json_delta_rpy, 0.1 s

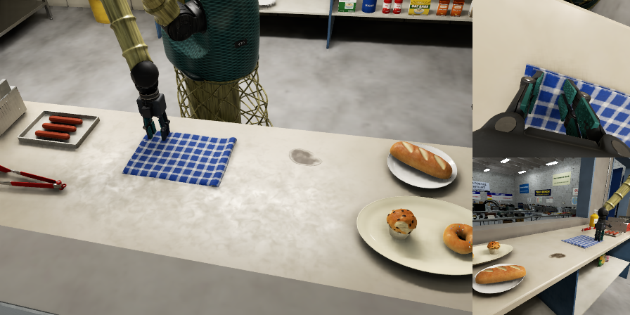R 493 -518 23, 1 0 -100, 70 71 1, 40. Camera 1691 -841 940, -67 35 -66, 51 86 -6

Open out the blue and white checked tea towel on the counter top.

{"arm": {"position": {"x": -18.3, "y": -0.7, "z": 0.8}}}
